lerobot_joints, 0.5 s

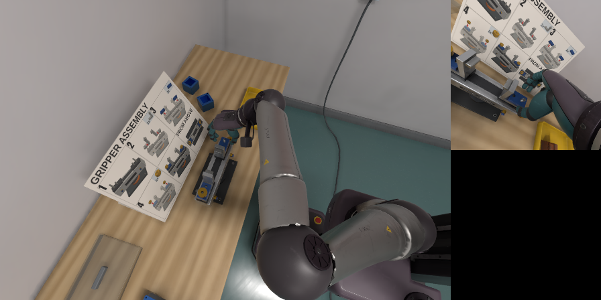R joints -31 61 -84 109 -77 -71 95, 534 -148 146, 1 3 -100, 100 0 1, 43, tips 15 18 124, 24 76 125, 6 76 126, -10 40 66, -22 39 59. Torso joints 715. Camera 418 182 764, 14 -43 -89, -95 -32 0
{"j1.pos": -30.6, "j2.pos": 61.3, "j3.pos": -84.2, "j4.pos": 109.4, "j5.pos": -77.0, "j6.pos": -70.5, "j7.pos": 94.8, "grip.pos": 45, "thumb_x.pos": 15.3, "thumb_y.pos": 17.6, "thumb_z.pos": 124.2, "index_x.pos": 23.6, "index_y.pos": 76.0, "index_z.pos": 125.1, "middle_x.pos": 6.3, "middle_y.pos": 76.1, "middle_z.pos": 125.6, "ring_x.pos": -10.0, "ring_y.pos": 40.5, "ring_z.pos": 66.0, "little_x.pos": -21.6, "little_y.pos": 39.3, "little_z.pos": 59.2, "t1.pos": 714.6}

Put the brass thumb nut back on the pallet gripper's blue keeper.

{"j1.pos": -17.5, "j2.pos": 64.5, "j3.pos": -79.2, "j4.pos": 103.5, "j5.pos": -74.4, "j6.pos": -71.8, "j7.pos": 88.7, "grip.pos": 45, "thumb_x.pos": 15.2, "thumb_y.pos": 17.9, "thumb_z.pos": 124.2, "index_x.pos": 23.5, "index_y.pos": 76.7, "index_z.pos": 125.1, "middle_x.pos": 6.3, "middle_y.pos": 75.9, "middle_z.pos": 125.6, "ring_x.pos": -10.0, "ring_y.pos": 40.4, "ring_z.pos": 65.5, "little_x.pos": -21.4, "little_y.pos": 39.3, "little_z.pos": 59.3, "t1.pos": 715.4}
